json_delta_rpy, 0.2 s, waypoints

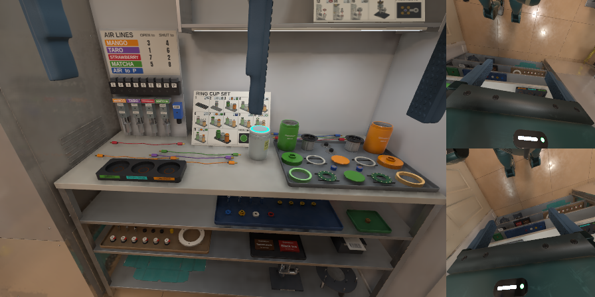R 284 -48 471, 0 0 -100, 0 100 0, 110. L 270 227 495, 0 0 -100, 0 100 0, 110. Base. Head 9 28. Camera 119 14 511, 87 14 -47, 15 -99 0

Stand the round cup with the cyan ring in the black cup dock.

{"right": {"position": {"x": 0.1, "y": 0.0, "z": 0.2}}, "left": {"position": {"x": 0.1, "y": 0.0, "z": 0.3}}, "base": {"forward": 4.2, "left": -1.5, "turn_left": 0.6}}
